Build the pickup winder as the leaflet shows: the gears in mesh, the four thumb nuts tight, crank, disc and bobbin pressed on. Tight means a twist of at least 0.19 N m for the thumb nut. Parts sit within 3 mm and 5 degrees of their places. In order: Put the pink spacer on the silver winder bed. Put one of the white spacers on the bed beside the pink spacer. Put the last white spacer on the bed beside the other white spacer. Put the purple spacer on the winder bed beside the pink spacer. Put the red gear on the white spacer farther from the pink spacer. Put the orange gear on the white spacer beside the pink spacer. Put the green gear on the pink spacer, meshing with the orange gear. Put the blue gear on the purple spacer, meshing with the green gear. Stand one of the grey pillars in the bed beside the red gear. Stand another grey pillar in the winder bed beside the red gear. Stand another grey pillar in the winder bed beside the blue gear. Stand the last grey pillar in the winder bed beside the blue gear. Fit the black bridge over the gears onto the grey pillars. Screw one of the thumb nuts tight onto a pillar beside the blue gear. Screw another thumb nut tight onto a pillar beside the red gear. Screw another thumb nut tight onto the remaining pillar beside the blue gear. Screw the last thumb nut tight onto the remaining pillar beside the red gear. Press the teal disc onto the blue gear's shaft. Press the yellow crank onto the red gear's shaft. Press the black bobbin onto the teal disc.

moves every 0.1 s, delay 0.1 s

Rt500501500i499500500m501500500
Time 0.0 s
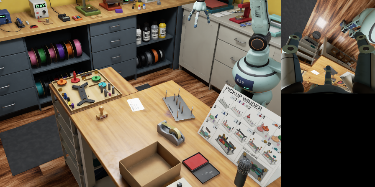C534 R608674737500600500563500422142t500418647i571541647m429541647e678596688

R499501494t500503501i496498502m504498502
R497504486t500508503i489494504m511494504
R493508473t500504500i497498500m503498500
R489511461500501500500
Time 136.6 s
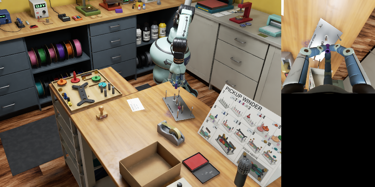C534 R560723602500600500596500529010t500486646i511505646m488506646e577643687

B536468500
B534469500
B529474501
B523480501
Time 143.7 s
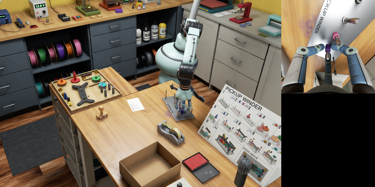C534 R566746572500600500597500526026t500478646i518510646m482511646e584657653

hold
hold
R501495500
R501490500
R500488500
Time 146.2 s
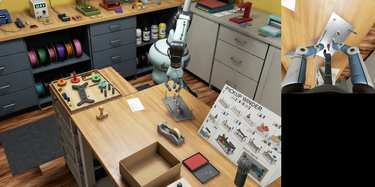C534 R550722597500600500597500526027t500479646i519511647m481511646e566648684

B451526501
B458523500
B467518500
B478512500
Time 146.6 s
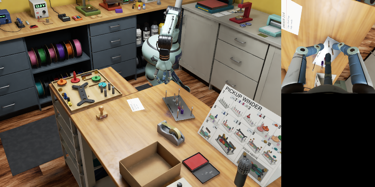C534 R538722614501600500597500526027t500479646i519511647m481511646e556648698

B489505500
B494499500
B489495500
B478491500
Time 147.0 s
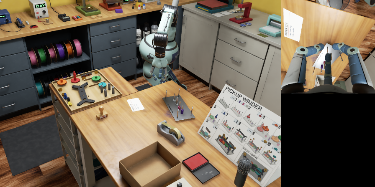C534 R534722620500600500597500526027t500479646i519511647m481511646e552648704

B466487500
B456484500
B449482500
B444480499
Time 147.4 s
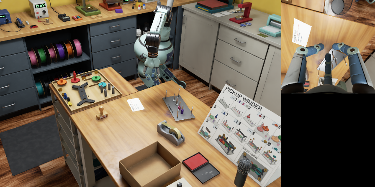C534 R520722621500600500597500526027t500479646i519511647m481511646e538648705

B440478499
B437476500
B438476500
B440477500
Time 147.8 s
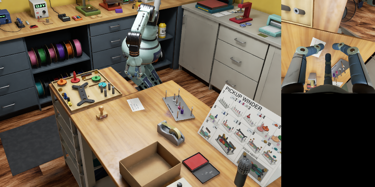C534 R492722625500600500597500526027t500479646i519511647m481511646e511648709

B443479500
B448481500
B456484500
B464487500
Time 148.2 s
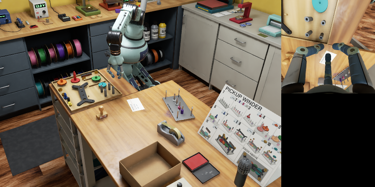C534 R466722628501600500597499526027t500479646i519511647m481511646e484648712

B472489500
B483493500
B493497500
hold
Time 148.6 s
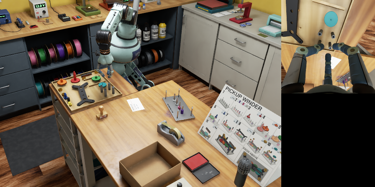C534 R452722630501600500597499526027t500479646i519511647m481511646e471648714

hold
hold
hold
hold
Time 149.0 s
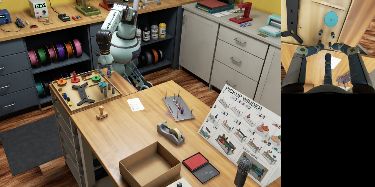C534 R453722630500600500597500526027t500479646i519511647m481511646e471648714

hold
R492500504
R481501509
R470501515
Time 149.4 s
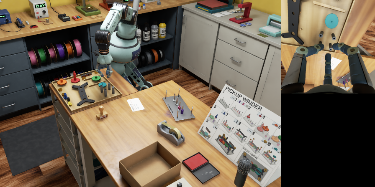C534 R449722631500600500597500526027t500479646i519511647m481511646e469646715

R462502520
R459502523
R458503525
R459502524
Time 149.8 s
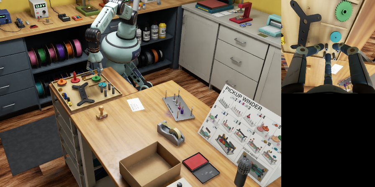C534 R434723640501600500597499526027t500479646i519511647m481511646e464642718

R459503523
R459503522
R458503523
R459502524
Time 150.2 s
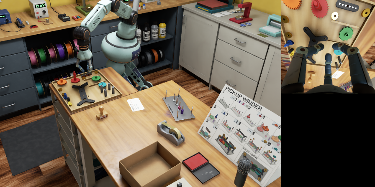C534 R413724651501600500597499526027t500479646i519511647m481511646e453637724

R458502524
R458502523
R460503522
R475505514
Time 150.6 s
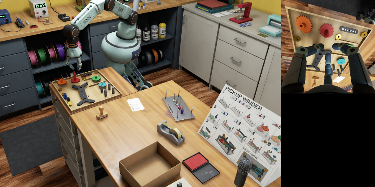C534 R397725660501600500597499526027t500479646i519511647m481511646e446637727

R491507505
R499508500
R500508500
R500506501
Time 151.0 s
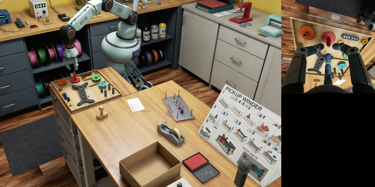C534 R393729662500600500597500526027t500479646i519511647m481511646e442639728

hold
hold
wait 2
R501501499
R503502499
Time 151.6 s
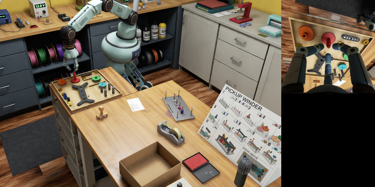C534 R393729662500600500597500526027t500479646i519511647m481511646e442639728

R503503498
R503504498
R502508499
R500512500
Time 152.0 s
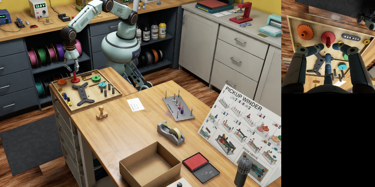C534 R394731661500600500597500526027t500479646i519511647m481511646e443639727

R500513500
R501512500
R501511500
R500512500
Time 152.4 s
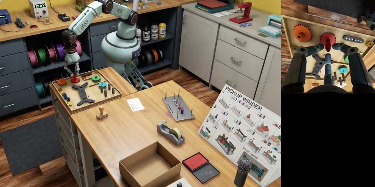C534 R394736662500600500597500526027t500479646i519511647m481511646e442641726

R500513500
R500513500
R500512500
R500511500
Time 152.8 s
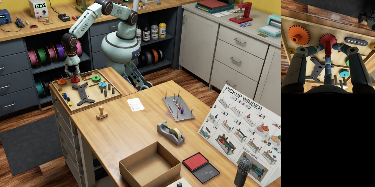C534 R394742661500600500597499526027t500479646i519511647m481511646e442644725

R500507500
hold
hold
hold
Rt500504500i495497500m504498500
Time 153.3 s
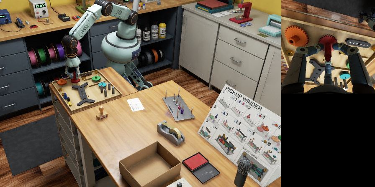C534 R394744661500600500597500526027t500479646i519511647m481511646e441645724

hold
Rt500504500i495497500m504498500
Rt500504500i495497500m504497500
Rt500504500i495497500m504497500
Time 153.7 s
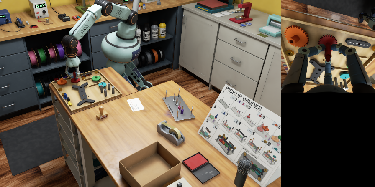C534 R394744661500600500597500526018t500483646i514508647m485509647e441645724

Rt500499500i499499499m504497500
Rt500499500m505498500
Rm505498500
Rt500505498i493496497m504498497
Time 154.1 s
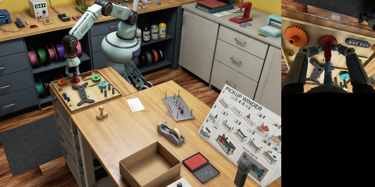C534 R394744661500600500597500526014t500483647i513508647m489506647e441645725

Rt500511495i485492493m510494493
Rt500517492i479488488m517490488
R500499501t500514493i483489490m515491490
R500497501t500512494i488490492m512493492
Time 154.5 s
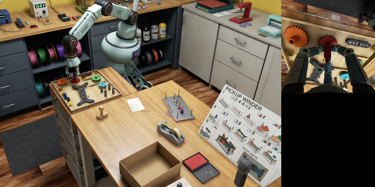C534 R394744662500600500597500526010t500485646i510507646m490505646e441645724

R499494500t500511495
R499492499
R500491500m512493493
R501490500
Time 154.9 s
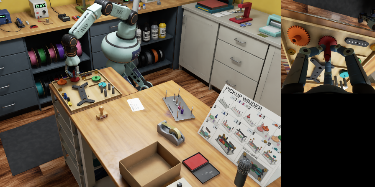C534 R394741662500600500597500526010t500484646i510507646m490505646e442644725

R501484500
R501474500
R501468500
R501466500
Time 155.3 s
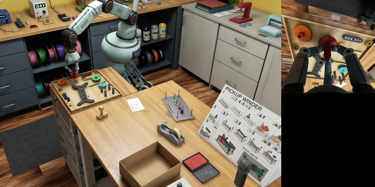C534 R394731662500600500597500526010t500484646i510507646m490505646e443639727

R510473497
R526484491t500512494i489489493m511493493
R538493487
R541497486
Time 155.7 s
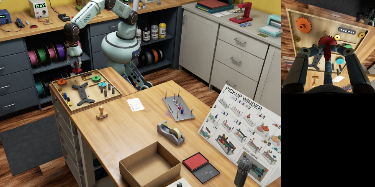C534 R402723659500600500597500526010t500484646i511507646m490505646e447635728

R542497486
R543498488
R543497489
R543497489
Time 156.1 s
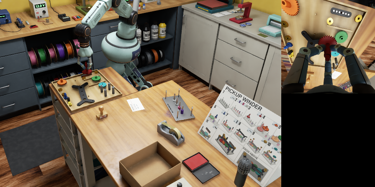C534 R420722654500600500597500526010t500484646i511507647m490505646e457631727

R542496489
R543497488
R542496487i488489492m510492494
R542495487
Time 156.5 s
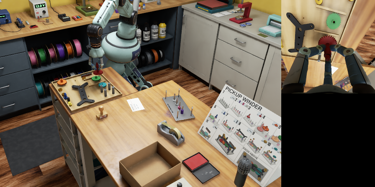C534 R439721649500600500597500526010t500484646i511507647m490505645e467629726

R536497489
R527499492
R515500495
R506500498
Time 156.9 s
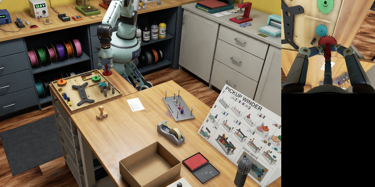C534 R453719645500600500597500526010t500484646i511506647m490505646e475630724

R501500500
hold
hold
Rt500513493i489489492 B503501500
B510504500
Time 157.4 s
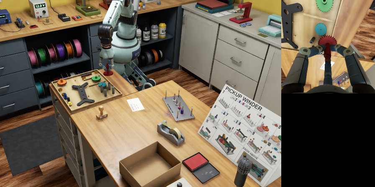C534 R454719645500600500597500526010t500484646i511506647m490505646e475630724

B521507500
B532511500
B542514500
B550517500
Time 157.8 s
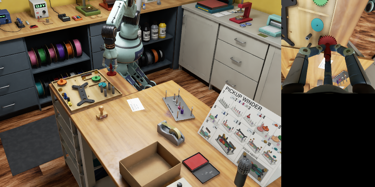C534 R462719644501600500597499526010t500484646i511506646m490505646e483630723

B555518500
B559520500
Rm509492494 B562521500
B562521500
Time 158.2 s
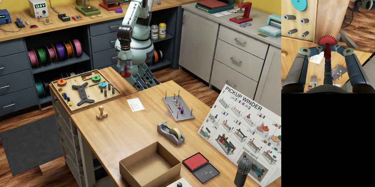C534 R490719639501600500597499526010t500484646i511506646m490505646e515630718

B560520500
B557519500
B551517500
B544515500
